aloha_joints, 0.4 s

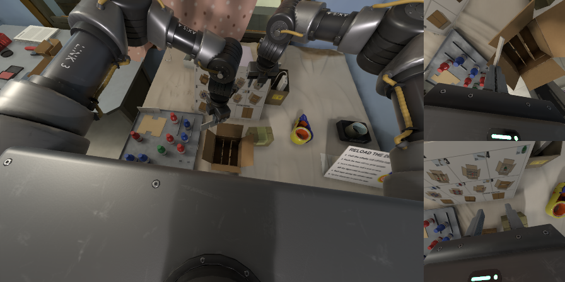R joints 95 13 -105 77 -72 -6 148, 644 -122 290, 26 0 -97, 11 -99 3, 46. L joints 98 0 -115 100 -69 5 -46, 456 40 243, -1 7 -100, -81 -58 -3, 2. Torso joints 842. Base. Camera 110 8 775, 41 6 -91, 14 -99 0
[1.706, 0.003, -2.000, 1.740, -1.197, 0.085, -0.804, 0.02, 1.656, 0.218, -1.826, 1.336, -1.248, -0.100, 2.582, 0.42, 0.842, 0.000, 0.000, 0.000]

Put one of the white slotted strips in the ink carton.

[1.655, -0.244, -2.037, 1.656, -1.182, 0.075, -1.176, 0.00, 1.658, 0.216, -1.825, 1.332, -1.250, -0.097, 2.581, 0.42, 0.841, 0.000, 0.000, 0.000]
